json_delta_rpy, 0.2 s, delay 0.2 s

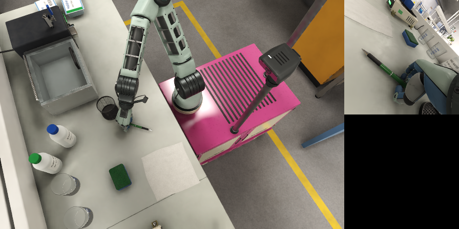R 640 27 -3, 0 0 -100, 68 73 0, 9, tips 14 23 91, 15 53 91, 5 36 62, -8 34 56, -18 33 50. Camera 631 453 1027, -18 -34 -92, -90 44 1

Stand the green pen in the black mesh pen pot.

{"arm": {"grip": 0.02, "thumb": {"thumb_x": -0.3, "thumb_y": 2.5, "thumb_z": 0.0}, "index": {"index_x": 0.1, "index_y": -3.4, "index_z": -0.8}}}
